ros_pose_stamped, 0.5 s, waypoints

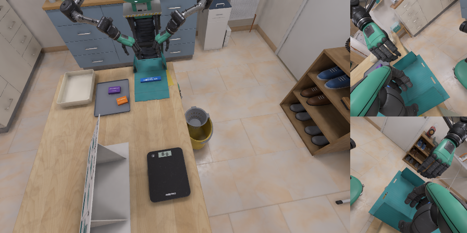R 431 -89 989, 0 -1 -100, 0 100 -1, 37, tips 15 21 125, 21 72 125, 4 72 125, -13 73 121, -28 75 109. L 433 102 990, 0 0 -100, 1 100 0, 36, tips 15 -21 124, 21 -72 125, 4 -72 125, -13 -73 122, -28 -75 110. Base. Camera 1391 65 1657, -55 6 -83, 14 99 -2
right_pose: {position: {x: 0.4311, y: -0.0891, z: 0.9890}, orientation: {x: -0.001, y: 1.000, z: -0.003, w: 0.001}}
right_gripper: {position: 0.0366}
right_thumb: {thumb_x: 0.0153, thumb_y: 0.0207, thumb_z: 0.1246}
right_index: {index_x: 0.0214, index_y: 0.0721, index_z: 0.1255}
right_middle: {middle_x: 0.0045, middle_y: 0.0724, middle_z: 0.1249}
right_ring: {ring_x: -0.0128, ring_y: 0.0732, ring_z: 0.1215}
right_little: {little_x: -0.0279, little_y: 0.0751, little_z: 0.1092}
left_pose: {position: {x: 0.4329, y: 0.1024, z: 0.9899}, orientation: {x: 0.004, y: 1.000, z: -0.002, w: 0.001}}
left_gripper: {position: 0.0361}
left_thumb: {thumb_x: 0.0147, thumb_y: -0.0211, thumb_z: 0.1238}
left_index: {index_x: 0.0215, index_y: -0.0723, index_z: 0.1254}
left_middle: {middle_x: 0.0038, middle_y: -0.0721, middle_z: 0.1250}
left_ring: {ring_x: -0.0126, ring_y: -0.0729, ring_z: 0.1217}
left_little: {little_x: -0.0279, little_y: -0.0751, little_z: 0.1096}
base: {forward: 0.0000, left: 0.0000, turn_left: 0.000}

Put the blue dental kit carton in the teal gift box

right_pose: {position: {x: 0.4315, y: -0.0893, z: 0.9887}, orientation: {x: 0.000, y: 1.000, z: -0.003, w: 0.000}}
right_thumb: {thumb_x: 0.0155, thumb_y: 0.0215, thumb_z: 0.1241}
right_index: {index_x: 0.0214, index_y: 0.0723, index_z: 0.1255}
right_middle: {middle_x: 0.0045, middle_y: 0.0720, middle_z: 0.1251}
right_little: {little_x: -0.0279, little_y: 0.0753, little_z: 0.1092}
left_pose: {position: {x: 0.4332, y: 0.1025, z: 0.9894}, orientation: {x: 0.004, y: 1.000, z: -0.001, w: 0.001}}
left_thumb: {thumb_x: 0.0147, thumb_y: -0.0209, thumb_z: 0.1238}
left_middle: {middle_x: 0.0038, middle_y: -0.0722, middle_z: 0.1250}
left_ring: {ring_x: -0.0126, ring_y: -0.0730, ring_z: 0.1217}
left_little: {little_x: -0.0279, little_y: -0.0752, little_z: 0.1096}
base: {forward: 0.0055, left: -0.0078, turn_left: 0.044}
